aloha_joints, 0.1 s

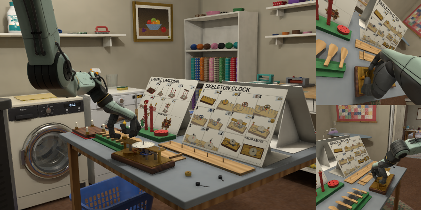R joints -23 12 73 -36 -77 80, 569 95 74, -1 0 -100, 62 -78 0, 15, tips 22 32 128, 23 80 131, 8 52 89, -13 48 79. Torso joints 841. Base. Camera -456 -642 415, 86 49 -16, 49 -87 -3
[-0.408, 0.201, 1.271, -0.630, -1.352, 1.401, 0.13, 0.022, 0.032, 0.128, 0.023, 0.080, 0.131, 0.008, 0.052, 0.089, -0.013, 0.048, 0.079, 0.841, 0.000, 0.000, 0.000]

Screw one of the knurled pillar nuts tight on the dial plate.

[-0.359, 0.114, 1.384, -0.558, -1.167, 1.094, 0.13, 0.022, 0.032, 0.128, 0.022, 0.081, 0.130, 0.008, 0.053, 0.089, -0.013, 0.049, 0.080, 0.841, 0.000, 0.000, 0.000]
